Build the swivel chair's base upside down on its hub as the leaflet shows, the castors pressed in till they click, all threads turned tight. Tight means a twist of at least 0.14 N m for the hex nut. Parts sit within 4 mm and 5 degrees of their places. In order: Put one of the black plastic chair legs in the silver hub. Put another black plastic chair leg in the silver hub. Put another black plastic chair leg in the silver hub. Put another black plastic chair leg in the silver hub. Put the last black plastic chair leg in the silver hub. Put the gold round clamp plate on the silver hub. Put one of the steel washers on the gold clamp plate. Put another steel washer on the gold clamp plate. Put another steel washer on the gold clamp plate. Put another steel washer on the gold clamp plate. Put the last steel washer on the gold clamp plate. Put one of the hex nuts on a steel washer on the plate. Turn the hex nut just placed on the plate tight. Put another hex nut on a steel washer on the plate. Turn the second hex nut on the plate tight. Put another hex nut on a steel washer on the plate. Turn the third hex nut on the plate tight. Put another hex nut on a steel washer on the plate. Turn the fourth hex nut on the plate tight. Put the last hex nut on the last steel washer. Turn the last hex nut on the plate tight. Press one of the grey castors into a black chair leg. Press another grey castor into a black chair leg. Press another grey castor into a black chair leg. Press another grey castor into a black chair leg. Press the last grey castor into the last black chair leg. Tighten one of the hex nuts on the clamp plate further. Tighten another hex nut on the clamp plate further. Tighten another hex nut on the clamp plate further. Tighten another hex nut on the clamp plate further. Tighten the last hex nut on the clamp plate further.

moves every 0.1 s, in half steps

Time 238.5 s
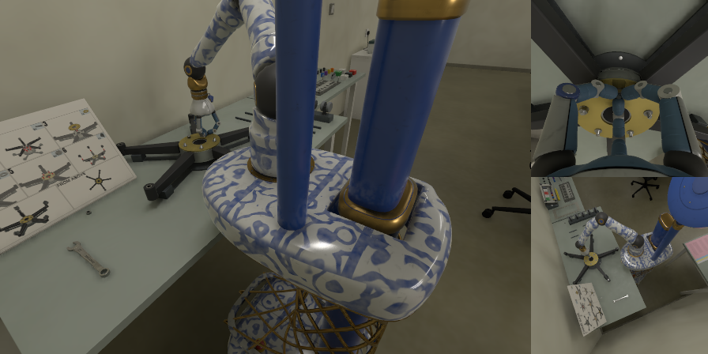C534 R437610491500600500572500430008t500488632i509507632m488505632e490496456

R500498500500596500500t500517487i480485478m524488477
R500498500500608500500t500519484i478484474m526487473
R500498500500610500500t500521482i476483470m528486469
R500498500500608500500t500522481i475482468m529485467
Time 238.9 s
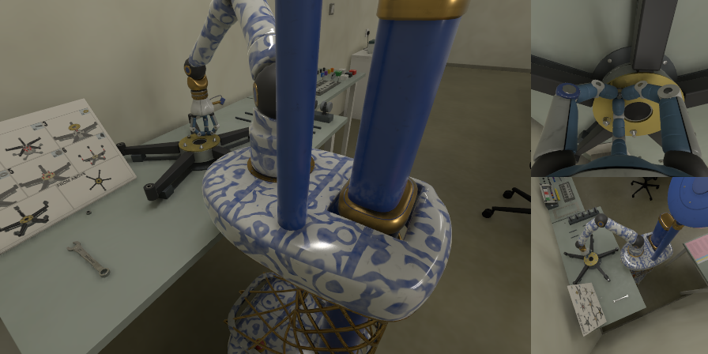C534 R437610491500600500506500400008t500488632i509507632m488505632e485493452

R498498501502608499500
R498496501502608499500
R498496501500610500500
R500496503501608502500
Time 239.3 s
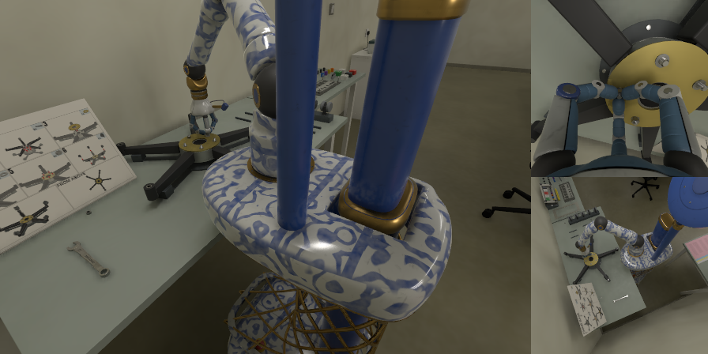C534 R437610491500600500433500426007t500489632i509507632m488505632e478491448

R500496503501608502500
R500496503500610500500
R500496503500610500500i475481467m530486466
R500496503500608500500
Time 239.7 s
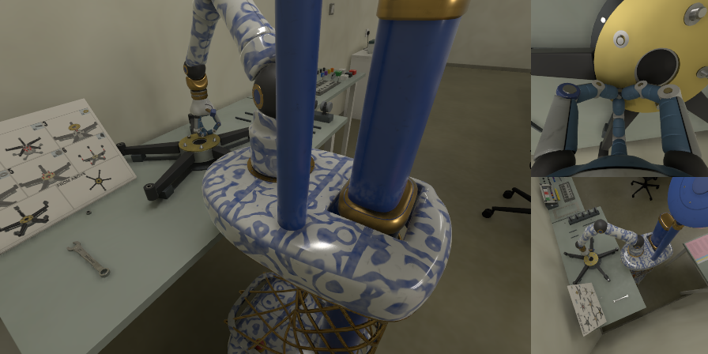C534 R436610490500600500400500495007t500489632i509507632m489505633e472490444

R501496504500608500500
R501496504501608502500
R502496503503608500500
R502496503500610500500e464502474
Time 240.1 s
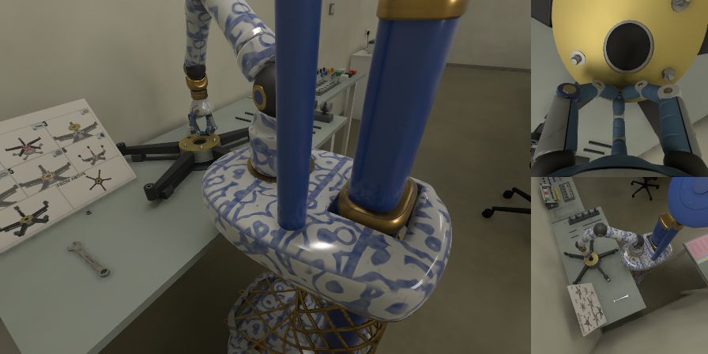C534 R436610490500600500426500567007t500489632i509507632m489505633e466490440

R502496503500610500500
R502494503500608500500
R502494503503608500500i475480467
R502494503503608500500
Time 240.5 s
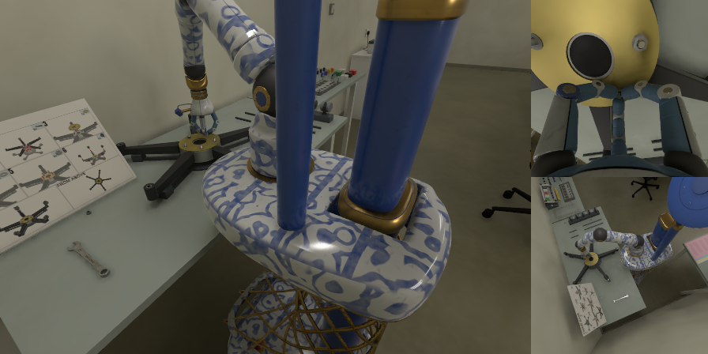C534 R436610491500600500496500600007t500488632i509507632m489505633e459491435

R504496502500610500500
R504496502500608500500
R504496502500608500500
R503496500502608499500
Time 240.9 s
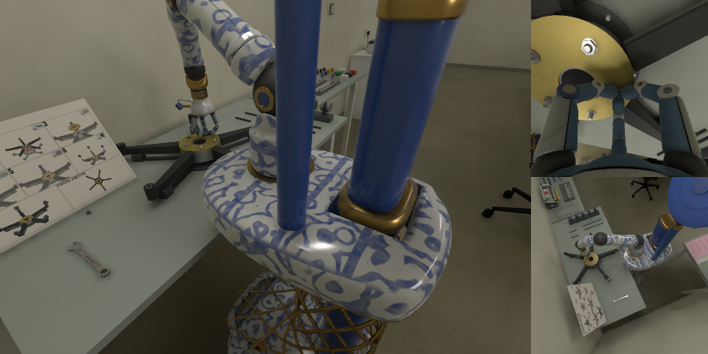C534 R436610491500600499568501573007t500488633i509506632m489505633e453493432

R501494502502588499500t500512491i485488486m518492485
R501494502500550500500t500500499i499500500m501500500
R501496502500502500500t500499500i501500500m499500500
R501498502500458500500t500498500i501502500m498500500
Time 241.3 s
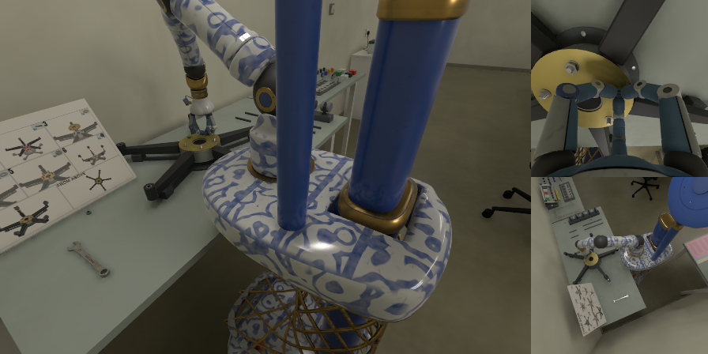C534 R436610491500600500591500542008t500487633i509506632m488505633e450494429

R502500499500434500500t500498500i503502500m498501500
R502500499500426500500t500497500i503502500m497502500
R500500500500424500500t500495500i505502500m496503500
R500500500499424498500t500496500m497503499
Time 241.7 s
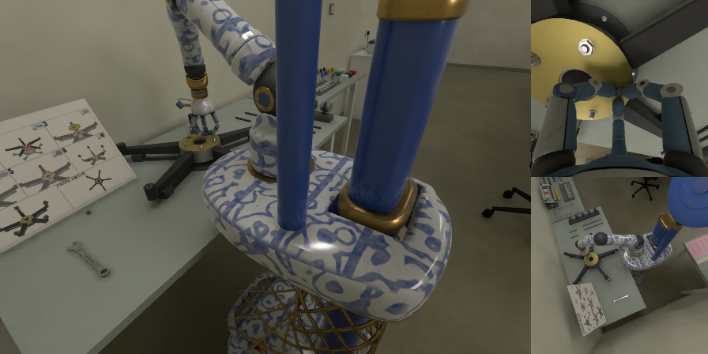C534 R436609491500600500564500576013t500485633i511508632m486506633e454492432

R500500500499442498500t500498500m499502499
R500500500500470500500
Ri501500500
hold
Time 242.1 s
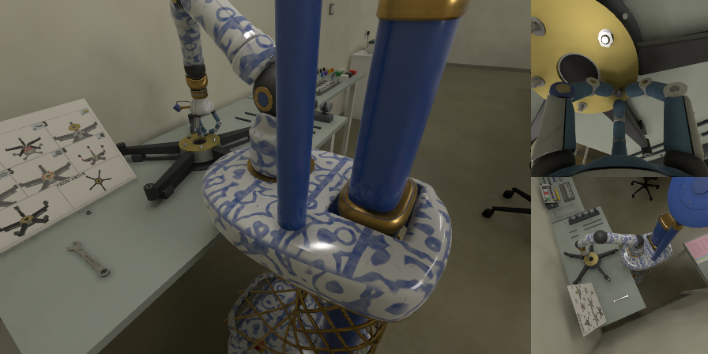C534 R436610491500600500535500594019t500482633i515509633m484508632e456492434

hold
R500502497
R499504496500498500500
R499502496500482500500
R499500498500466500500
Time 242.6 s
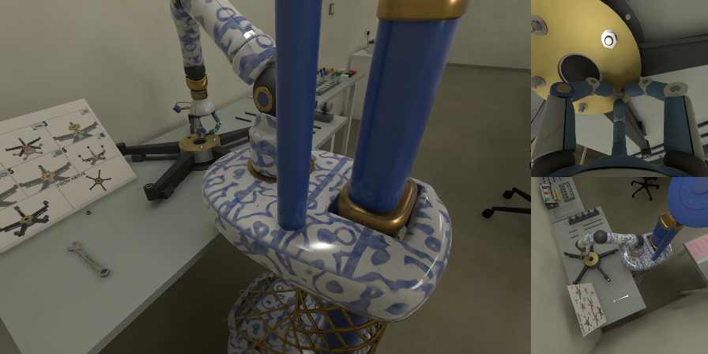C534 R436610490500600500530500595020t500482633i515509633m484508632e456492434

R500500500500458500500
R500500500500460500500
R501500502500474500500
R500498500
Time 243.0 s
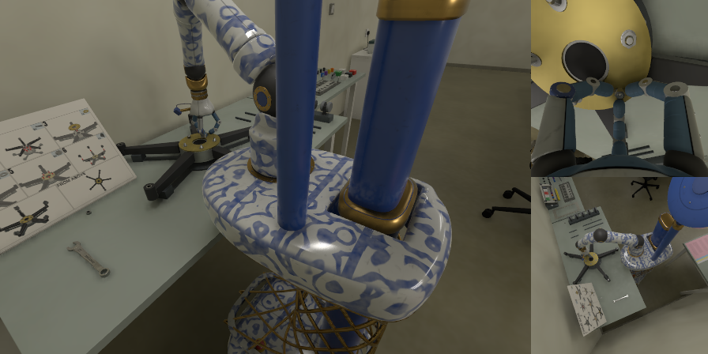C534 R436610490500600500505500600020t500482633i515509633m484509632e458491435

hold
Rt500503500i498499500m502499500
Rt500505500i496498500m504498500
Rt500505500
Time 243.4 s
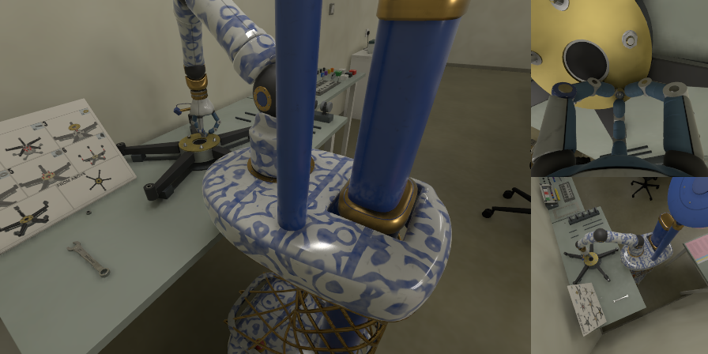C534 R436610490500600500504500600016t500484633i514508633m486508632e458491435

Rt500505500i496498500m504498500
Rt500504500i496497500m504498500
Rt500502500i498499500m504498500
Rt500508494i488493491m511494491
R500502500t500517485i478487477m522488478
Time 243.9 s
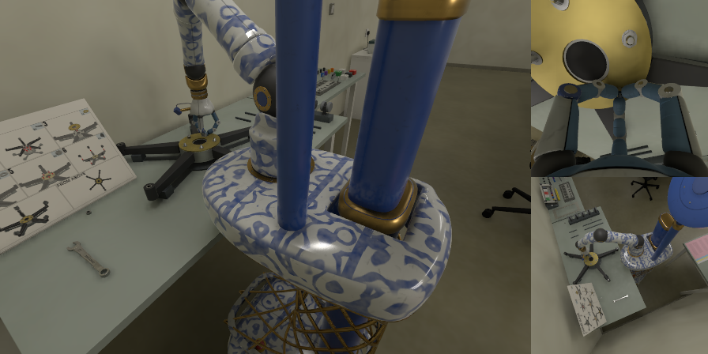C534 R436610490500600500504500600007t500489633i511506633m490506633e458491435

R500502500500502500500t500519483i475486473m524486474
R500502500500514500500m524486473
R500500500500528500500t500519483i475485472m525486473
R500500500500536500500i474485471m525485472
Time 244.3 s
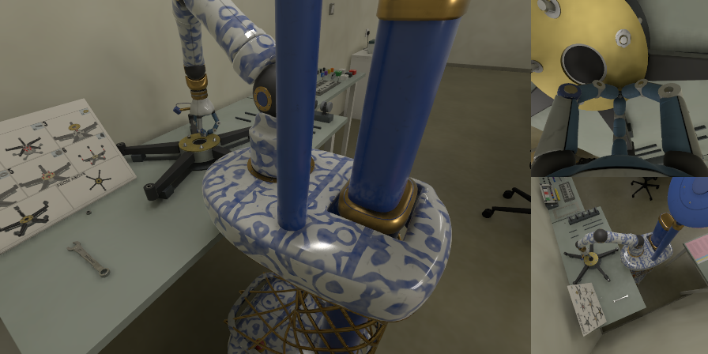C534 R436610490500600500514500599007t500489632i511506633m490506632e458491435

R500500500500538500500t500520482m525485471
R500500500500538500500i473485470m526485471
R500500500500536500500t500521481i473484469m526484470
R500500500500528500500i472484468m527484469
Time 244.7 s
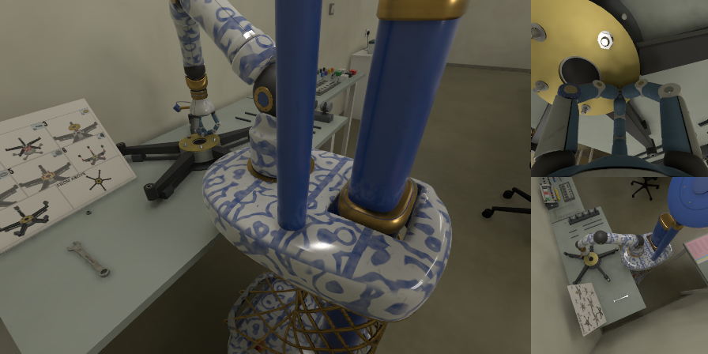C534 R436610490500600500542500591007t500489632i511506633m490506632e456492433

R500500500500520500500
Rt500522479i471484466m527484467
hold
R501500502500502500500
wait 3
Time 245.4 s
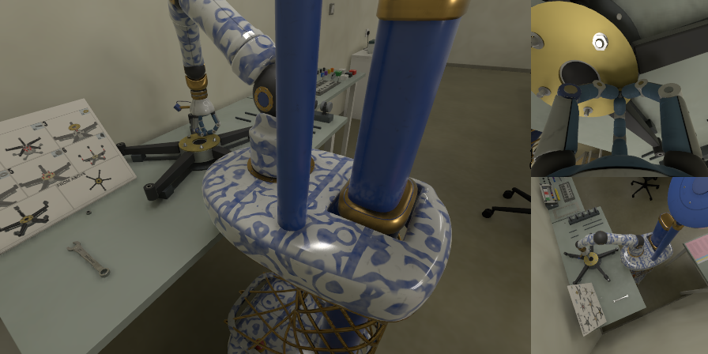C534 R436610490500600500547500588007t500489632i511506633m490506632e455492433

R500500500500520500500
R500500500500534500500
R500500500500532500500
R501500502500522500500
